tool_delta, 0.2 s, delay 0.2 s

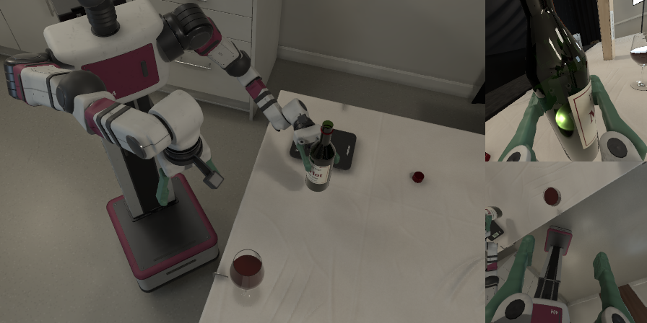R -100 756 470, 0 100 0, -88 0 -47, 100. L 243 1096 768, 31 0 -95, -95 4 -31, 74. Camera 1317, 1 82 57, 100 -1 0

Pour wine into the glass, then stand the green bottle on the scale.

R500500500500500500500 L496462442519500496486
